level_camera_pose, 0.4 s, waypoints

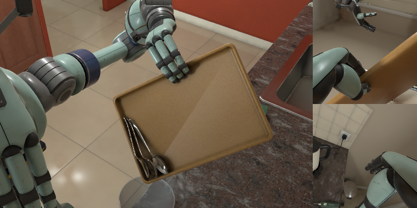R -149 346 256, 0 100 -1, 55 -1 -83, 96, tips 15 -12 123, 21 106 124, 4 106 125, -13 107 122. L 49 439 567, 47 55 -69, 36 60 72, 0, tips 15 -40 122, 19 -55 123, 4 -55 123, -12 -57 122. Camera 787, 1 67 74, 100 -2 0
R463587314500600499555499417096t500500500i500500500m500500500r500500500 L512610392547555431536560572000t500500500i500500500m500500500r500500500

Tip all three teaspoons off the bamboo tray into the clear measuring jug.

L512607388549563439532553579000t504474487i501516493m500505498r501506497
